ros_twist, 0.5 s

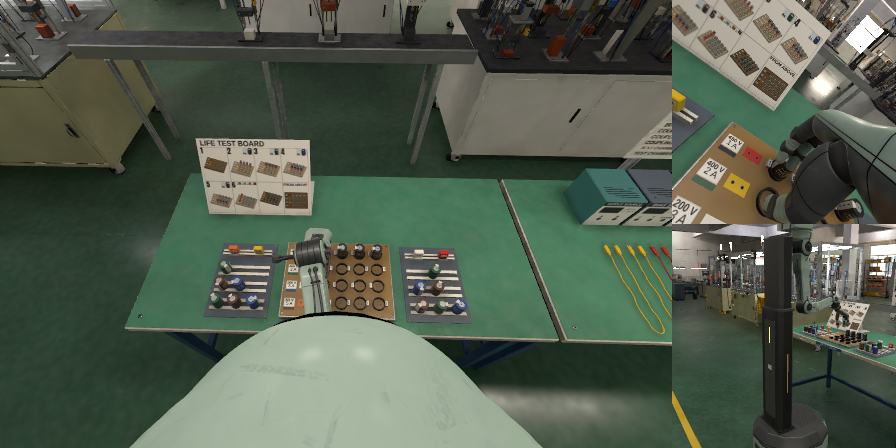R 578 68 115, 0 -1 -100, 100 -9 0, 45, tips 19 24 148, 31 88 150, 9 88 150, -14 48 80. Base. Head 0 55. Camera 102 0 979, 57 0 -82, 0 -100 0

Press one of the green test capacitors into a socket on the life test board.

twist: {linear: {x: -0.076, y: 0.197, z: -0.002}, angular: {x: 0.00, y: 0.00, z: 0.56}}
gripper: {position: 0.045}
thumb: {thumb_x: 0.000, thumb_y: 0.000, thumb_z: 0.000}
index: {index_x: 0.000, index_y: 0.000, index_z: 0.000}
middle: {middle_x: 0.000, middle_y: 0.000, middle_z: 0.000}
ring: {ring_x: 0.000, ring_y: 0.000, ring_z: 0.000}
cmd_vel: {linear: {x: 0.000, y: 0.000}, angular: {z: 0.000}}
head: {pan: 0.00, tilt: 0.00}
